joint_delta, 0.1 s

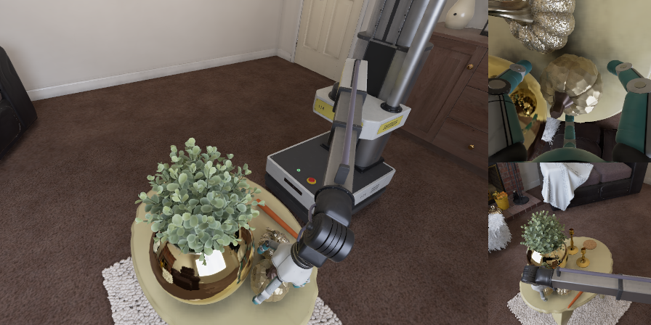R joints -35 216 248 -21 -92 -45, 833 445 547, 17 -31 -94, 20 94 -27, 125, tips 0 -71 147, 61 35 147, -61 35 147. Torso joints 297. Camera 1105 666 1198, -46 -62 -64, -83 56 5

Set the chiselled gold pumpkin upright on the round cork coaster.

R500500500499500500501t500500500i500500500m500500500 T497
